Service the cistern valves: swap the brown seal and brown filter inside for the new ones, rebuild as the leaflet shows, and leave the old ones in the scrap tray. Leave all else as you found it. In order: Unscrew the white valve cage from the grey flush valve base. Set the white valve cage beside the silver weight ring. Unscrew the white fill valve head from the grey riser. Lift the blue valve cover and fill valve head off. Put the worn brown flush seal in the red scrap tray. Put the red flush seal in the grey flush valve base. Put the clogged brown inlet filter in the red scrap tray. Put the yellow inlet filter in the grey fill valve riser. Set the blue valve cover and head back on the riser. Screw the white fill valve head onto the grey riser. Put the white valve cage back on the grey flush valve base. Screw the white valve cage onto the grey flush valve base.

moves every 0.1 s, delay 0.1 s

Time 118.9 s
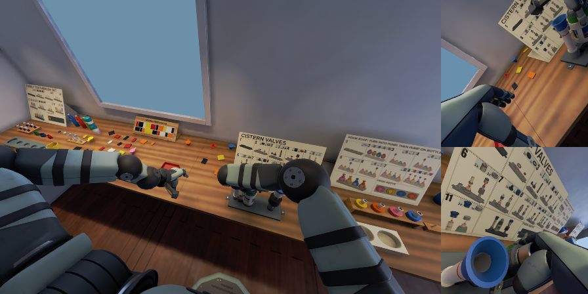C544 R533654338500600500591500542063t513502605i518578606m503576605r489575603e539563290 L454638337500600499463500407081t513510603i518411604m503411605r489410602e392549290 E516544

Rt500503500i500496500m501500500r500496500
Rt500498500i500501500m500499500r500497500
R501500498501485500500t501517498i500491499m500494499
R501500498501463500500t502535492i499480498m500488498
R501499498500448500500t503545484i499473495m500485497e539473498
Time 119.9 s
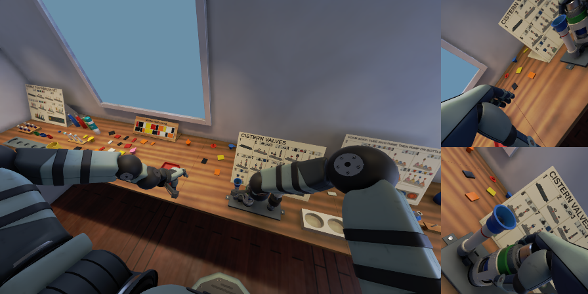C544 R533654338500600499514501599048t514511605i518572605m503572605r489566603e561550288 L454638337500600500463500407081t513510603i518411604m503411605r489410602e392549291 E516544

R500499499501451501500t499512499i499492500m500494500r500498500
R500499499501464501500t500502500i500499500m500499500r500501500
R500499499500479500500t501501500i500501500m500501500
R500499499500491500500t501501500r500502500
Ri500501500m500501500r500502500
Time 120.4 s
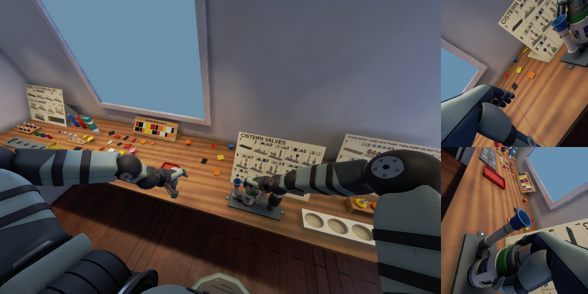C544 R533654338500600500444500583051t513508605i518572605m503572606r489565603e573549284 L454638337500600499463500407081t513510603i518411604m503411605r489410602e391550290 E516544

Rt500501500i500502500m500502500r500503500
R501499499500511500500t501497500i500505500m500505500r500505500
R501499499500533500500t500493499i500508500m500508500r500509500
R500500498500549500500t500490499i500508500m500508500r500510500e475499507
R499500498500555500500t499494500i500504500m500504500
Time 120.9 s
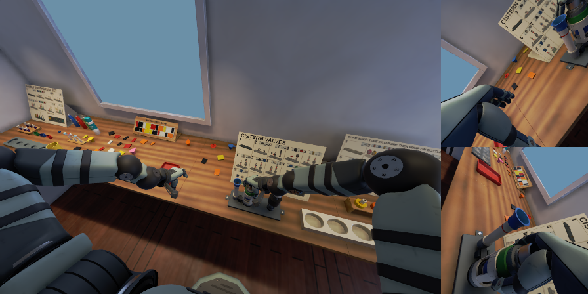C544 R533654338500600499461500592060t514505605i518578606m503577606r489571603e571548284 L454638337500600499463500407081t513510603i518411604m503411605r489410602e391549290 E516544

R500499499500556500500t499498500i499500500m501500500
R500498500500557499500t499502500i500498500
R501499499500558499500i500497500m500498500
R501500499501559499500i500497500m500497500
R501500499501553499500t500503500i500499500m500498500r500498500
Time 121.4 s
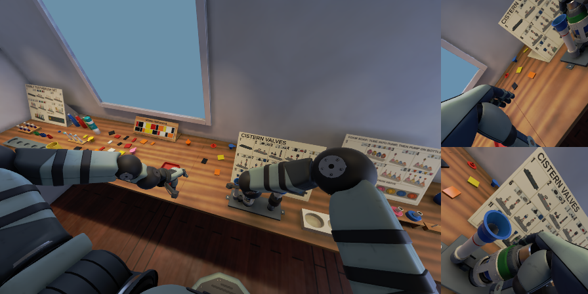C544 R533654338499600499556501583067t513501604i518580606m504580606r489579603e551554290 L454638337500600499463500407081t513510603i518411604m503411605r489410602e392549290 E516544

R500499498500538499500t500506500i500496500m500495500r500495500
R501499497500523499500i500493500m500493500r500492500
R501499497500510500500t500505500i500490500m500490500r500495500
R501499497500503500500t500505500i500496500m500495500r500496500
Rt500501500i500501500m500500499r500496500
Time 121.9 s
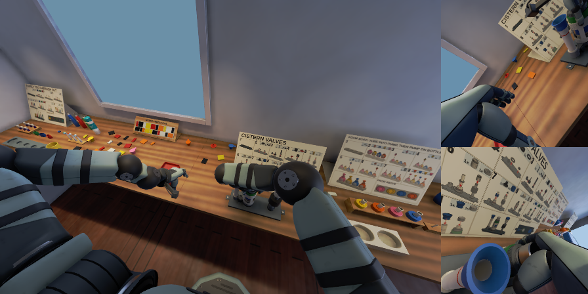C544 R533654338500600500593500536054t513507604i518573605m503573606r489572603e538564290 L454638337500600499463500407081t513510603i518411604m503411605r489410602e392549290 E516544

Rt500510500i500496500m500498499
Rt501527495i499484498m500492498
Rt503542487i499474496m500486498
R501500499500491500500t504542484i499472495m500484497
R502499499500470500500i499471495m501483497r500499500
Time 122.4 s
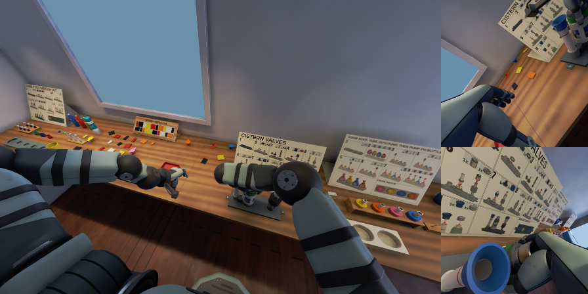C544 R533654337500600500593500536048t513512604i518573605m503572605r489568603e537564290 L454638337500600499463500407081t513510603i518411604m503411605r489410602e392549290 E516544

R502499499500451500500t503538487i499474496r500497500
R502500499500444501500t503532491i500477497m501487498e544473496
R501500500500443501500t502525494i500482498m501489498
R500500500500444501500t501517497i500487499m501492499
R499500499500445501500t501511499i500491500m501494500
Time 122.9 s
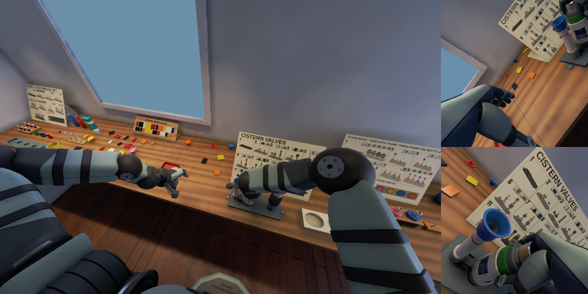C544 R533654338500600499539501592048t513512605i518573605m503572605r489565603e555552289 L454637337500600500463500407081t513510603i518411604m503411605r489410602e392549291 E516544

R499500499500445501500t501508499i500493500m501495500
R499499499501448501500t501506500i500495500m500497500
R499499498501460501500t500503500i500499500m500499500
R499500498500475500500t500501500i500501500m500501500
R498500498500488500500t500501500i500501500r500501500
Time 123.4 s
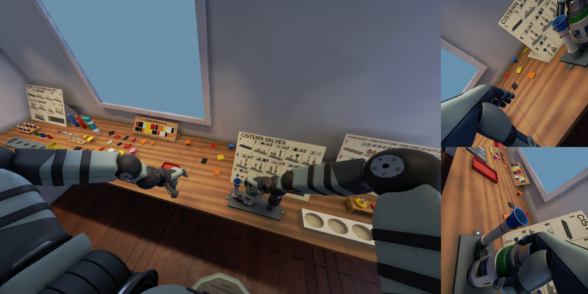C544 R533654338500600500452500588051t512508605i518572605m503571605r489565603e572548284 L454637337500600499463500407081t513510603i518411604m503411605r489410602e391549290 E516544

Rt501501500i500501500m500501500r500502500
Rt501500500i500502500m500501500
R501500499500505500500t501498500i500504500m500504500r500504500
R501500499500526500500t501493500i500507500m500507500r500509500
R501500499500546500500t501491500i500507500m501507500r500511500e480498506
